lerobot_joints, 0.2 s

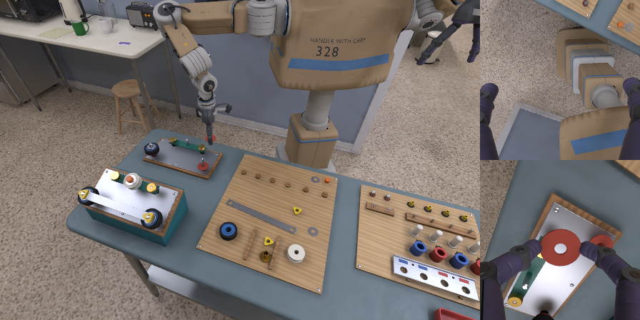R joints 91 105 -116 134 -72 -17 117, 135 -474 998, 0 1 -100, 100 -1 0, 38, tips 0 -27 146, 0 28 147. L joints 149 27 -104 114 -82 53 -96, 282 200 1341, 0 0 -100, 0 -100 0, 126, tips 0 75 146, 0 -74 147. Torso joints 669. Base. Camera 915 -449 1653, -70 8 -71, 11 99 0
{"right_j1.pos": 91.4, "right_j2.pos": 105.0, "right_j3.pos": -115.9, "right_j4.pos": 134.0, "right_j5.pos": -71.8, "right_j6.pos": -16.8, "right_j7.pos": 117.1, "right_grip.pos": 30, "right_thumb_x.pos": 0.0, "right_thumb_y.pos": -26.9, "right_thumb_z.pos": 145.6, "right_index_x.pos": 0.0, "right_index_y.pos": 27.7, "right_index_z.pos": 146.5, "left_j1.pos": 149.4, "left_j2.pos": 27.1, "left_j3.pos": -104.1, "left_j4.pos": 114.3, "left_j5.pos": -81.9, "left_j6.pos": 53.4, "left_j7.pos": -95.5, "left_grip.pos": 100, "left_thumb_x.pos": 0.0, "left_thumb_y.pos": 74.6, "left_thumb_z.pos": 146.0, "left_index_x.pos": 0.0, "left_index_y.pos": -74.0, "left_index_z.pos": 146.6, "t1.pos": 669.2, "forward.pos": 0.0, "left.pos": 0.0, "turn_left.pos": 0.0}

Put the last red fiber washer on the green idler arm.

{"right_j1.pos": 90.2, "right_j2.pos": 111.2, "right_j3.pos": -114.6, "right_j4.pos": 129.5, "right_j5.pos": -70.7, "right_j6.pos": -15.4, "right_j7.pos": 114.0, "right_grip.pos": 18, "right_thumb_x.pos": 0.0, "right_thumb_y.pos": -21.2, "right_thumb_z.pos": 144.7, "right_index_x.pos": 0.0, "right_index_y.pos": 17.9, "right_index_z.pos": 144.3, "left_j1.pos": 149.3, "left_j2.pos": 27.1, "left_j3.pos": -104.1, "left_j4.pos": 114.4, "left_j5.pos": -81.9, "left_j6.pos": 53.3, "left_j7.pos": -95.5, "left_grip.pos": 100, "left_thumb_x.pos": 0.0, "left_thumb_y.pos": 74.6, "left_thumb_z.pos": 146.0, "left_index_x.pos": 0.0, "left_index_y.pos": -74.0, "left_index_z.pos": 146.6, "t1.pos": 669.3, "forward.pos": -0.1, "left.pos": 0.1, "turn_left.pos": 0.0}
